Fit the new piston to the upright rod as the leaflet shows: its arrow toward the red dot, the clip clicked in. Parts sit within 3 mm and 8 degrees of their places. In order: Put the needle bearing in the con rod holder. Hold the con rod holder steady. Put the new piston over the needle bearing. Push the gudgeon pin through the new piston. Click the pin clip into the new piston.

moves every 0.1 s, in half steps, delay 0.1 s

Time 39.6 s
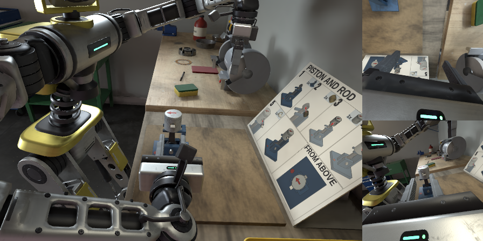C533 R501576350499500600600500501034e437546282 L546558421500600500521500598110e514522483

hold
hold
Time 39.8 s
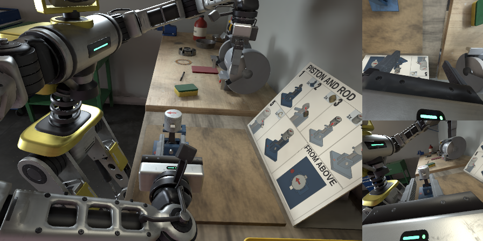C533 R501576350499500600600500501034e437546282 L546558421500600500521500598110e514522483

done
